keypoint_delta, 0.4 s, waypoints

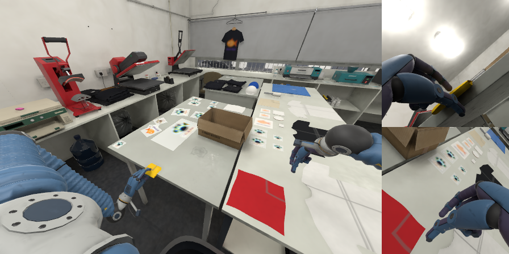R 444 446 373, -12 99 -4, 41 8 91, 17, tips 17 18 144, 15 67 142, 6 33 80, -9 31 70. L -253 651 493, 48 21 85, -10 98 -19, 18, tips 16 -16 145, 15 -65 142, 6 -34 80, -9 -31 71. Camera 648, 0 54 84, 100 1 0

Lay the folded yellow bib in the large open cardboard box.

R500500500498500495502501503t498497499i500500501m500501500r500500500 L499492499502491501500510498t499494500i500509500m500500500r500500499
